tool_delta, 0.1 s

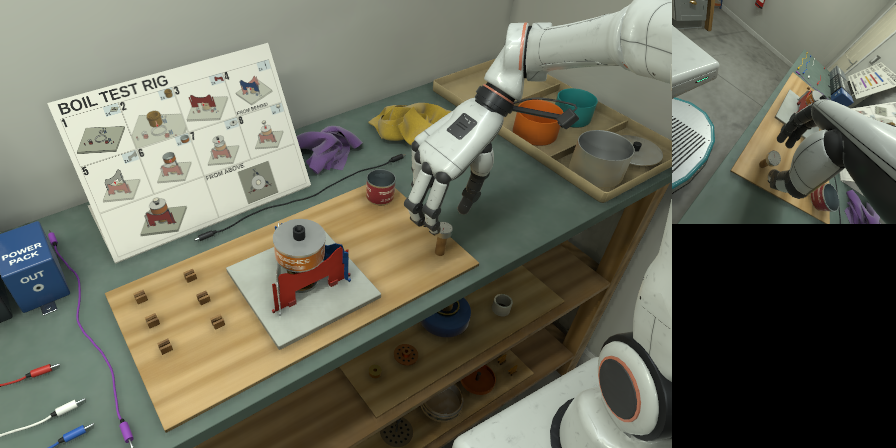R 193 663 736, -1 100 1, -84 0 -54, 55, tips 21 28 176, 34 105 178, 9 105 178, -14 57 94, -30 56 84. Base. Camera 1629, 0 68 73, 100 0 0

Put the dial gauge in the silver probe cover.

R500500514501500500499t500502500i500499500m500499500r500500500l500500499 B500500500
